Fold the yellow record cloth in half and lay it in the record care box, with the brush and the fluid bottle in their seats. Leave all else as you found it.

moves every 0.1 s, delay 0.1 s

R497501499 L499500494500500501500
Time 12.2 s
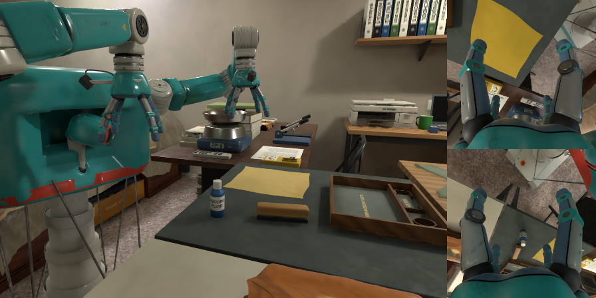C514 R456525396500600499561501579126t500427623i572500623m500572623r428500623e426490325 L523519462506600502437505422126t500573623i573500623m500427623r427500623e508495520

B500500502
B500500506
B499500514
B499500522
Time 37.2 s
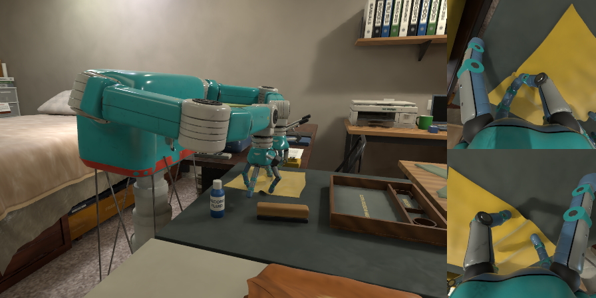C514 R533574442500600500411500545050t500469624i595500610m500533623r406500610e495518381 L554574490500600500589500455000t500502621i576500622m500493620r423500622e554513562

Rt500521491i497500502m500470487r503500502
Rt500521489i495500504m500468484r505500504
Rt500514494i496500503m500480491r505500504
Rt500505500i496500503m500495500r504500503
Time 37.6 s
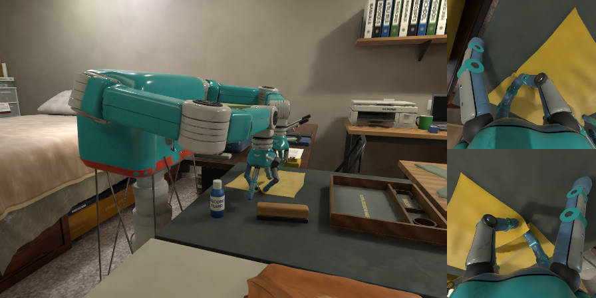C514 R533575442500600500411500545006t500489616i589500614m500508613r411500614e495518381 L554574490500600500589500455000t500502621i576500622m500493620r423500622e554513562

R500499501t500488507i509500493m500514510r492500493
R500501500t500498502i508500494m500501504r493500494
R499502500t500508497i504500497m500489496r496500497
R499503500t500493505i505500495m500509505r492500493
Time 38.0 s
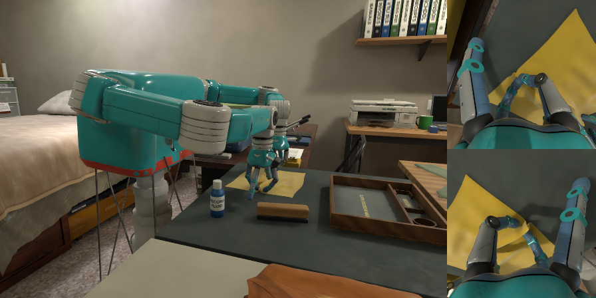C514 R533575442500600500411500545011t500486619i591500613m500511618r410500614e495518381 L554574490500600500589500455000t500502621i576500622m500493620r423500622e554513562

R499499500t500489505i503500497r493500494 L499499500
Rt500486506m500517507r495500495
R500500500t500487504i503500497m500516505
Rm500515505
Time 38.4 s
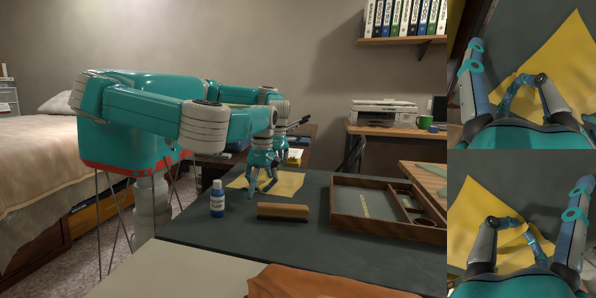C514 R533575442501600500411501545013t500486620i592500612m500512620r405500610e495518381 L553574490500600500589500455000t500502621i576500622m500493620r423500622e554513562

Rt500491503i506500495m500515505r498500498
Rm500515505r498500498
Ri503500497m500515505r498500498
Ri502500498m500515505
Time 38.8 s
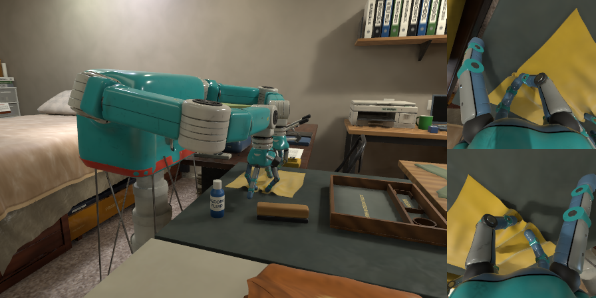C514 R533575442501600500411501545022t500481621i595500610m500516621r407500611e495518381 L553574490500600500589500455000t500502621i576500622m500493620r423500622e554513562

Rm500516505r498500498
R499502500t500495503i502500498r498500498
R499501500i503500497m500516505r498500498
Rt500496503m500517505r498500498
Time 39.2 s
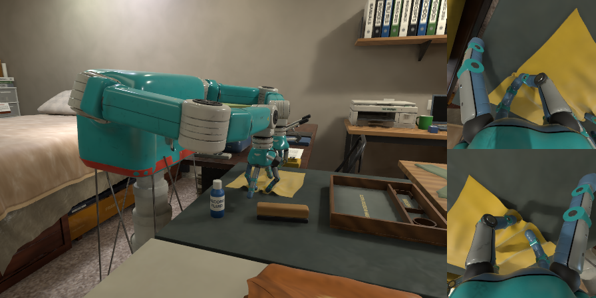C514 R534574442501600500411501545024t500480622i594500610m500517622r408500613e495518381 L553574490500600500589500455000t500502621i576500622m500493620r423500622e554513562

hold
hold
Rr496500497
R498501500
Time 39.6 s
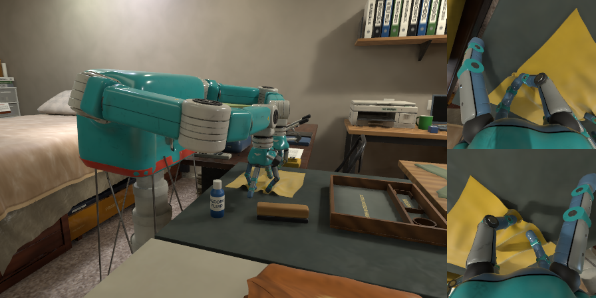C514 R534574442501600500411501545027t500480623i594500610m500520623r410500614e495518381 L553574490500600500589500455000t500502621i576500622m500493620r423500622e554513562

hold
Rm500513504r497500497
Rt500497501r497500497
Rm500512504r497500497
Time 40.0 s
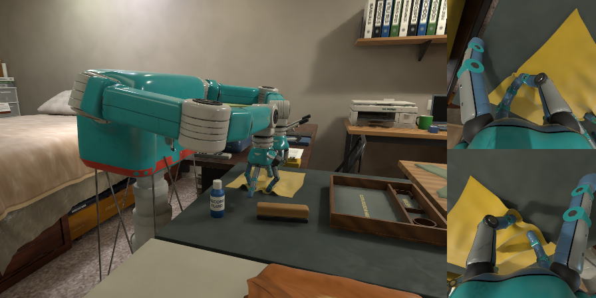C514 R534574442501600500411501545029t500480624i594500610m500522623r406500611e495518381 L554574490500600500589500455000t500502621i576500622m500493620r423500622e554513562

Rm500511504
hold
Rt500499500m500510503
hold
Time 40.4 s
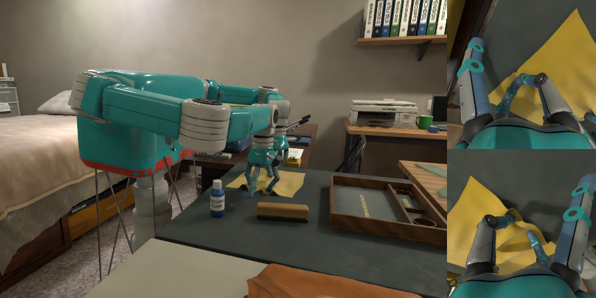C514 R534574442501600500411500545030t500478624i594500610m500521624r407500611e495518381 L554574490500600500589500455000t500502621i576500622m500493620r423500622e554513562

R498501501
Rt500501500m500509503
hold
Rt500502500
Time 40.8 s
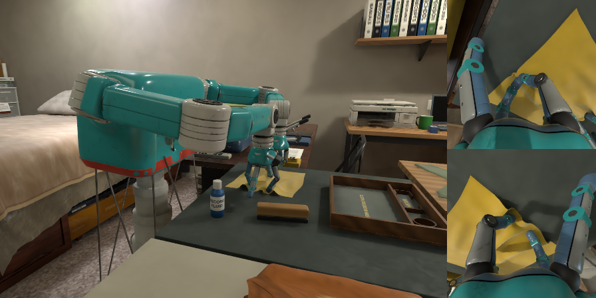C514 R534574442500600500411500545029t500479624i594500610m500521624r407500611e495518381 L554574490500600500589500455000t500502621i576500622m500493620r423500622e554513562

R498502501m500508503
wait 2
Rm500508502
hold
Rm500507502
R498501500t500500499
hold
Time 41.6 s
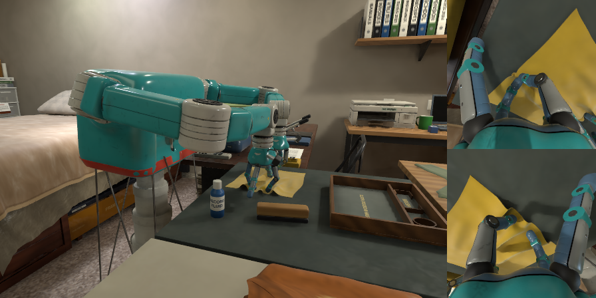C514 R534574442500600500411500545027t500480623i595500610m500521624r407500611e495518381 L554574490500600500589500455000t500502621i576500622m500493620r423500622e554513562

hold
Rm500506502
hold
R498502500
hold
Rm500506502
R499502500
Rm500505502
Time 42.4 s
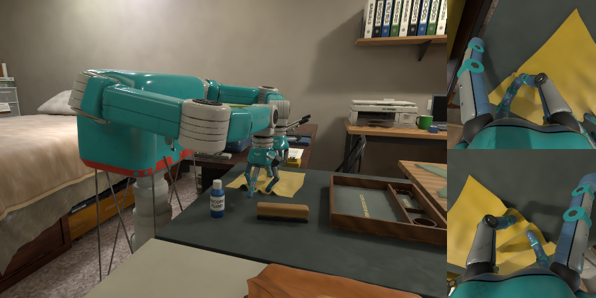C514 R534574442500600500411500545027t500480623i595500610m500521623r406500611e495518381 L554574490500600500589500455000t500502621i576500622m500493620r423500622e554513562

hold
hold
Rt500500501
R499501500
hold
hold
Rm500504502
hold
Rm500503502
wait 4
R499501500m500503502
hold
Rt500500499
Rm500503501
hold
hold
R499501500
hold
hold
R499502500m500502501
hold
hold
R499498500t500497501m500506502
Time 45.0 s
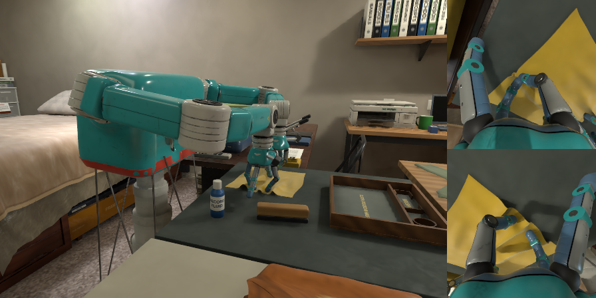C514 R533574442500600500411500545026t500480623i595500610m500520623r406500611e495518381 L553574490500600500589500455000t500502621i576500622m500493620r423500622e554513562

R499495501499500500500t500488500m500515501r497500497
R497494502m500517500
R496494503t500493500m500511500
R496497503t500499500m500501499
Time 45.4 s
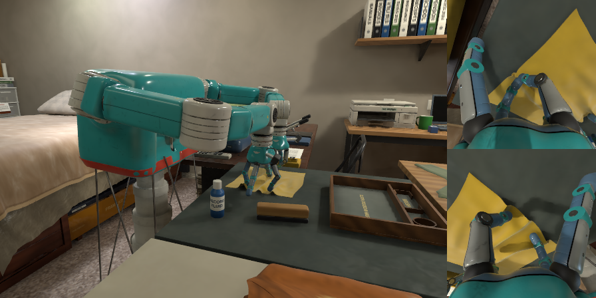C514 R533573443500600499411500545049t500470623i595500610m500532624r406500611e496517381 L554574490500600500589500455000t500502621i576500622m500494620r423500622e554513562

R497499503m500497499
R497502502 Lt500495497
R498503501m500498500
hold
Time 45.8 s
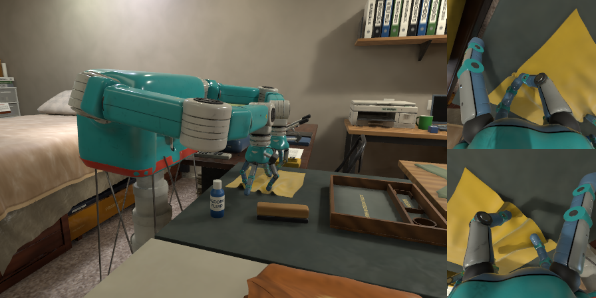C514 R532573444500600499411500545048t500470623i595500610m500531623r406500611e496517381 L554574490500600500589500455000t500502621i576500622m500493620r423500622e554513562

Rm500499500
hold
Ri502500498
hold
R500500500
R500502500
R499503500
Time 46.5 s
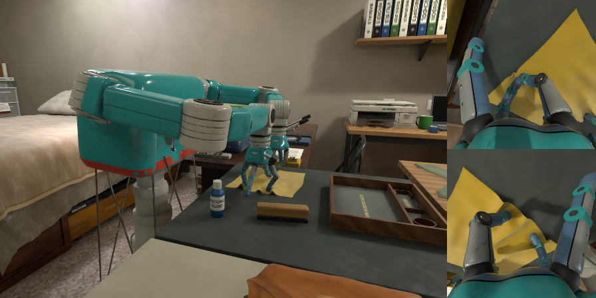C514 R532574444500600499411500545047t500470623i595500610m500530623r406500611e496518381 L554574490500600500589500455000t500502621i576500622m500493620r423500622e554513562

R499503500
hold
Rt500503500i501500499m500496500r498500498
Rt500507498i499500501m500490498r499500500
Rt500512496i496500503m500484495r502500502
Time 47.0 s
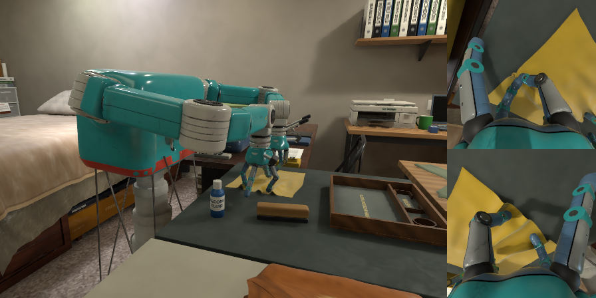C514 R532574444500600499411501545047t500470623i595500610m500530622r407500611e496518381 L553574490500600500589500455000t500502621i576500622m500493620r423500622e554513562

Ri494500505m500484495r505500504
R500501500t500506499i494500504m500490498
Rt500501501i495500504m500499501r506500504
Rt500489504i506500495m500514505r496500496
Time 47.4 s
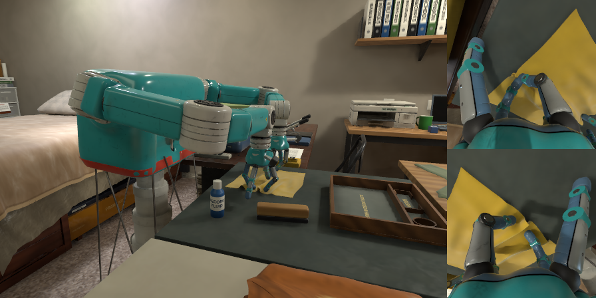C514 R532575443500600499411501545023t500479620i589500615m500516619r411500614e496518381 L554574490500600500589500455000t500502621i576500622m500493620r423500622e554513562

Rt500487503r494500495
Rt500495503i507500494m500503503r491500493
Rt500501502m500499502
hold
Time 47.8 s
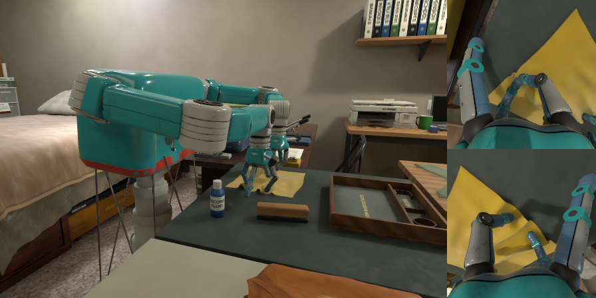C514 R532574444500600499411501545034t500475622i594500610m500522622r405500610e496518381 L553574490500600500589500455000t500502621i576500622m500493620r423500622e554513562

Rt500504501m500497501
R499501500t500505500m500496500
Rt500506499m500495500
R499501500t500501499m500494500
Rt500503499m500498499
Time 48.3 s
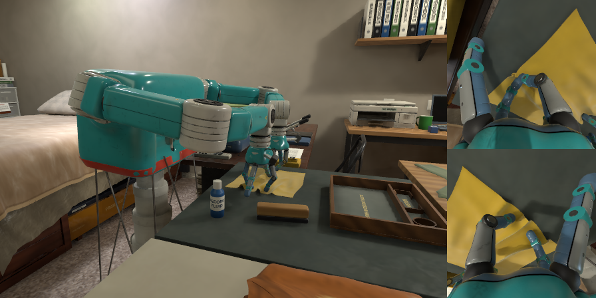C514 R532574444500600499411501545029t500479624i595500610m500521623r403500608e496518381 L553574490500600500589500455000t500502621i576500622m500493620r423500622e554513562

R500500500t500505498i501500499m500493497r501500501
Rt500509497i498500501m500489495r504500503
Rt500509497i495500504m500487495r506500505
R499499500i494500505
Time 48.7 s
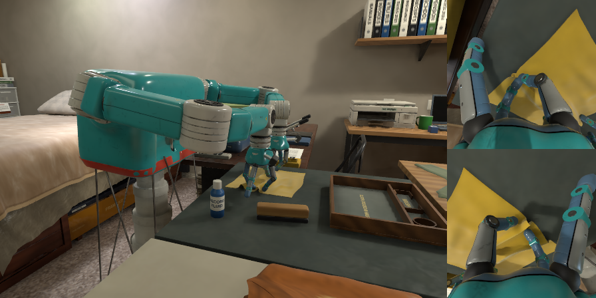C514 R532574444500600499411500545015t500485621i592500612m500513620r406500610e496518381 L554574490500600500589500455000t500502621i576500622m500493620r423500622e554513562

R499499500t500504499i496500503r505500504
Rt500495503i503500497m500507504r497500497
Rt500499503i509500493m500504505r494500495
R499499501r494500495
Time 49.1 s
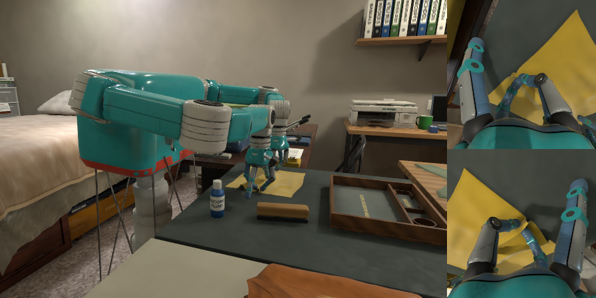C514 R532575444500600499411500545009t500488621i588500615m500510620r409500612e496518381 L554574490500600500589500455000t500502621i576500622m500493620r423500622e554513562

Rt500502502m500499502
Rt500503501m500497501
Rt500504500m500496500
Rt500505500m500495500
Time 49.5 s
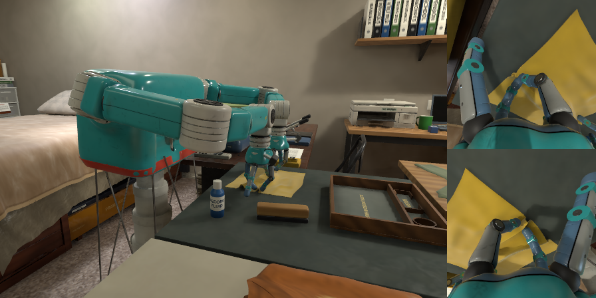C514 R532574444500600499411501545008t500489624i596500609m500510623r404500609e496518381 L554574490500600500589500455000t500502621i576500622m500493620r423500622e554513562

Rt500506500m500494500
Rt500505500m500499500
Rt500506499m500500499
Rt500507499
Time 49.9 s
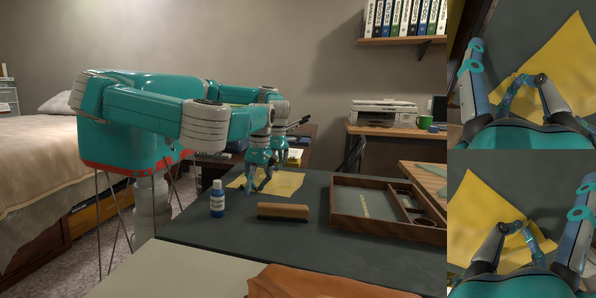C514 R532574444500600499411500545001t500494624i596500609m500509624r404500609e496518381 L553574490500600500589500455000t500502621i576500622m500493620r423500622e554513562

R500502500t500503498m500496498
Rt500505497i499500501m500490496r502500501
Rt500508494i496500504m500484492r505500504
Rt500510494i495500504m500484492r505500504
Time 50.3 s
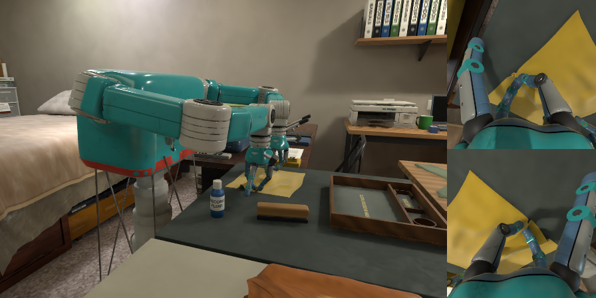C514 R532574444500600499411501545000t500496624i596500609m500510624r405500610e496518381 L553574490500600500589500455000t500502621i576500622m500493620r423500622e554513562

R500501500i495500504r505500504 L500497500
R500499500i495500504r505500504 L500495500
R500497500i495500504r505500504 L500494500
R500494500t500510494i494500504r506500504 L500493500
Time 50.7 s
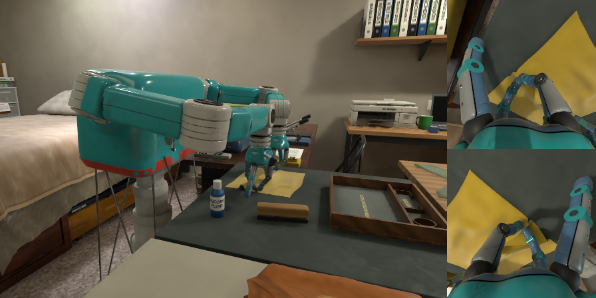C514 R532574444500600499411500545000t500496624i590500614m500509624r411500614e496518381 L554574490500600500589500455000t500502621i576500622m500493620r423500622e554513562

R500492500r506500504 L499491501m500506497
R499491500i497500502r506500503 L499490501t500503502i511500494m500495503r490500494
R499502500i495500503r506500503 L499502500t500499502i521500487m500499503r481500487
Rr506500503
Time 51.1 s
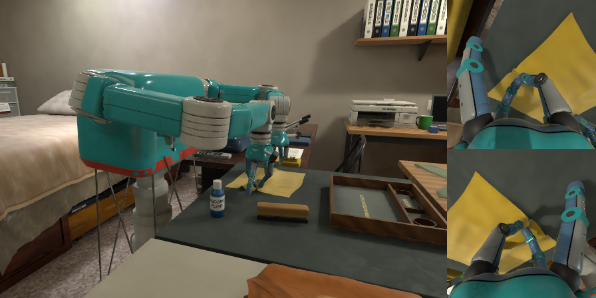C514 R532571444500600499411501545000t500495624i585500617m500509624r418500619e496517381 L554571490500600500589500455000t500504622i581500619m500491621r419500619e554512563

Ri497500502r506500503 Lt500499500m500503501
Ri498500501 L500498500t500496500m500504500r495500496
Lm500505500
L499499500t500510500m500494500
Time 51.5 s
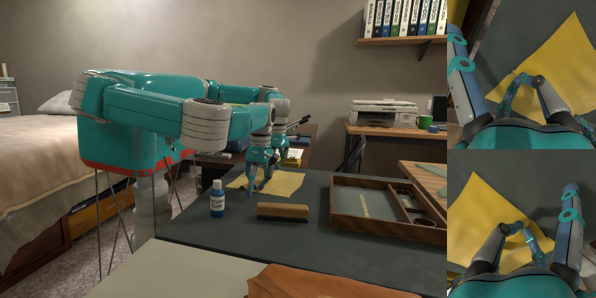C514 R532573444500600499411500545000t500495624i580500620m500509624r424500621e496518381 L554573490500600500589500455000t500502624i596500609m500491624r404500609e554513562

Ri499500500 L498499501t500513499m500493499
L497500501500501500500
Ri498500501 L498501501
Ri497500501 L499501501m500498500
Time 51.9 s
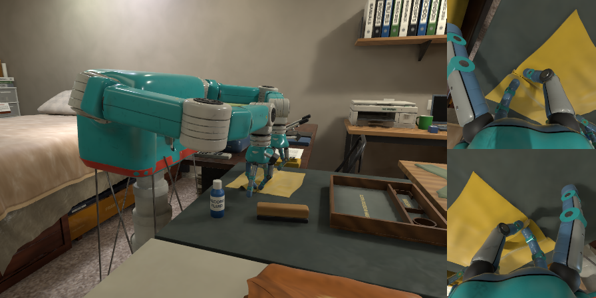C514 R532573444500600499411500545000t500495624i579500620m500509624r425500622e496517381 L553573490500600500589500455014t500514623i596500609m500486623r404500608e554513562

L499500501
hold
Ri499500500 L499499500
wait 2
L499500500
L499501500
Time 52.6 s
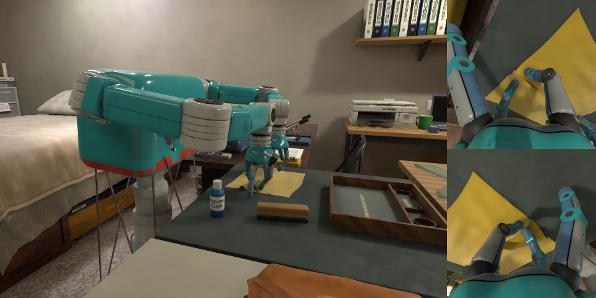C514 R532573444500600499411500545000t500495624i575500622m500509624r425500622e496517381 L553574491500600500589500455017t500515623i596500609m500485623r404500608e554513563

hold
L499501501
L499501501
L499502501
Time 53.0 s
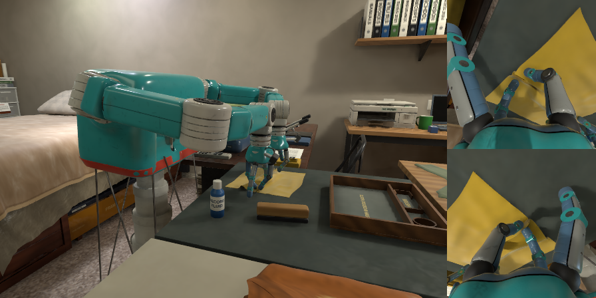C514 R532573444500600499411500545000t500495624i575500622m500509624r425500622e496517381 L553574491500600500589500455016t500515623i596500609m500485623r404500608e554513563

Lt500501500
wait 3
Lt500508501m500493501
L500501500t500515500m500486500
L500500500t500517500m500484500
Lt500516501m500483501
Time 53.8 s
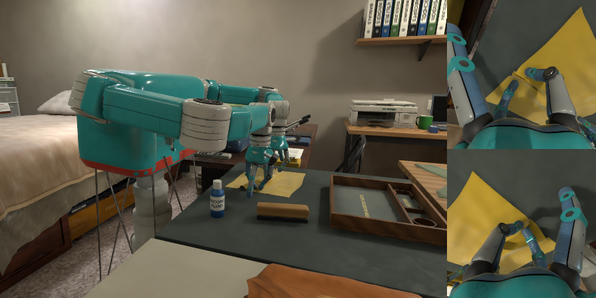C514 R532573444500600499411500545000t500495624i575500622m500509624r425500622e496518381 L553575490500600500589500455022t500518622i596500609m500483622r404500608e554514563

L499500501t500511501m500487501
Lt500503501m500497501
Lt500495499i498500502m500507499r502500502
Lt500490498i495500504m500513497r505500504
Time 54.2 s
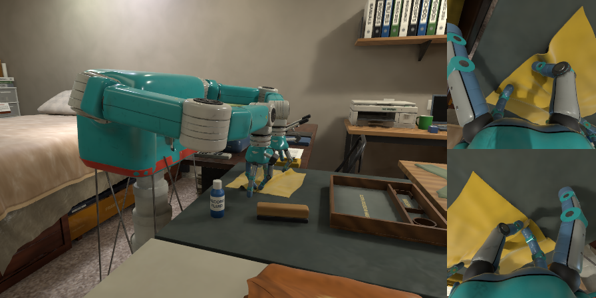C514 R532573444500600499411500545000t500495624i575500622m500509624r425500622e496518381 L553575490500600500589500455046t500531622i596500609m500471622r404500608e554514563

Lt500490498m500514497r505500504
Li495500504r505500504
Lt500496499i495500504r505500504
L499500500t500498500i495500504m500501500r505500504
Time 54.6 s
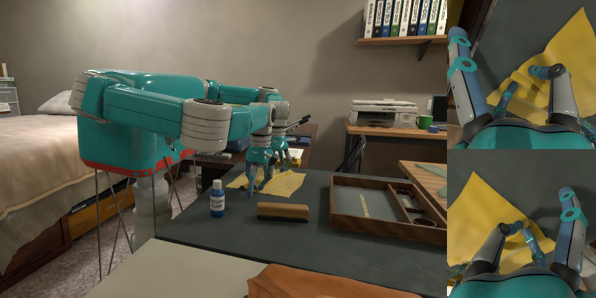C514 R532573444500600499411500545000t500495624i575500622m500509624r425500622e496518381 L553575491500600500589500455025t500522621i591500613m500484619r409500612e554514563

L499500500t500500501i494500504m500498502r506500504
Lt500501502m500496503r504500502
Lt500502502i499500501r501500500
hold
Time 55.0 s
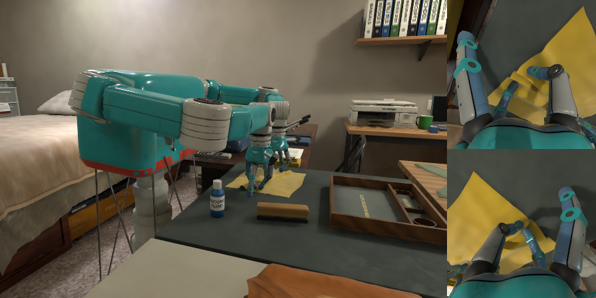C514 R532573444500600499411500545000t500495624i575500622m500509624r425500622e496517381 L553575491500600500589500455024t500521621i585500617m500483621r415500617e554514563

Li503500498r497500498
Li503500497m500497501r497500498
Lt500505502i506500495m500494502r495500497
Lt500509502i507500494m500488502r493500495
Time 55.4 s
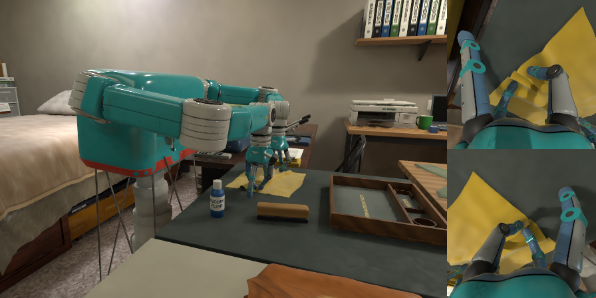C514 R532573444500600499411500545000t500495624i575500622m500509624r425500622e496518381 L553575491500600500589499455024t500521621i586500617m500483621r413500615e554514563

Lt500511502m500486502r492500494
Lt500512502m500485502
Lt500512502m500486502
Lt500511502i504500497m500487502
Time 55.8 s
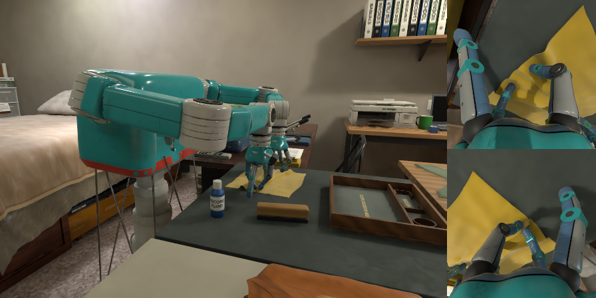C514 R532573444500600499411500545000t500495624i575500622m500509624r425500622e496518381 L553575491500600500589500455038t500526622i589500615m500475621r404500609e554514563

Lt500510502m500487502
Lt500510502i504500497m500488502
Li503500497
L500500501t500508502i504500496
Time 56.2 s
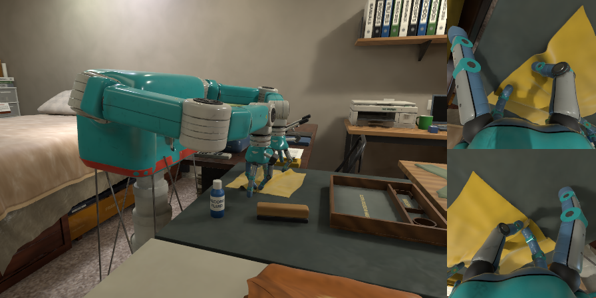C514 R532573444500600499411500545000t500495624i575500622m500509624r425500622e496518381 L553575490500600500589500454048t500531622i593500612m500469622r404500609e554514563

Lt500499500i503500497m500502500
Lt500493499i501500499m500510499r503500502
Lt500490498i498500502m500514497r506500505
Li496500503
Li496500503m500507499r505500504
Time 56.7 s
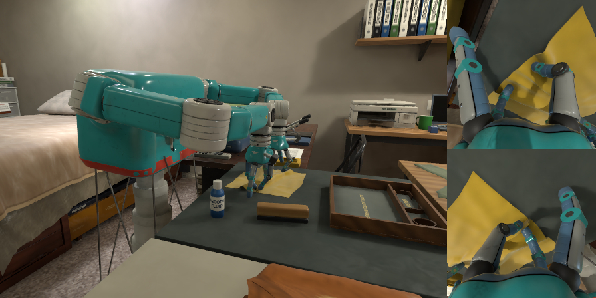C514 R532573444500600499411500545000t500495624i575500622m500509624r425500622e496518381 L553575491500600500589500454042t500528622i591500613m500473622r407500611e554514563

L498499501t500497500m500501501r505500504
Li498500501r506500504
L499499500i500500499m500499501r503500502
L500497500t500495499i499500500m500505499
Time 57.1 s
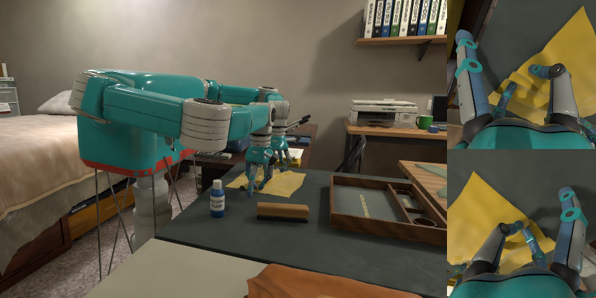C514 R532573444500600499411500545000t500495624i575500622m500509624r425500622e496517381 L553575491500600500589500454032t500524622i587500616m500479621r412500616e554514563

L500494500t500493498i496500503m500507497r503500502
L500493499t500493498i494500503m500508497r504500503
L500494499t500495499i494500503m500506498r505500503
L500498499i496500502r502500501
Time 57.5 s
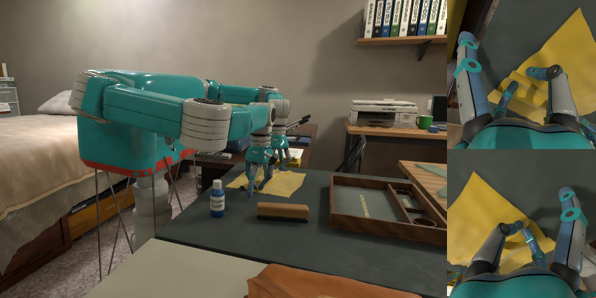C514 R532573444500600499411500545000t500495624i575500622m500509624r425500622e496517381 L553573490500600500589500455020t500518620i584500618m500484619r416500618e554513562

L499500501t500505503i515500489m500493504r487500490
Lt500502501i514500491m500498502r487500491
Lt500497499i506500496m500504499r495500496
Lt500494498i495500503m500508497r503500502
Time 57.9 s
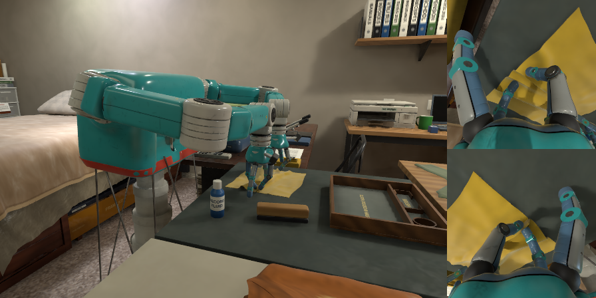C514 R532573444500600499411500545000t500495624i575500622m500509624r425500622e496517381 L553573490500600500589500454022t500519622i590500613m500483621r409500613e554513562

Li495500504m500507497r505500504
Lt500505503i506500495m500492504r494500495
L499500500
Li507500494r496500496
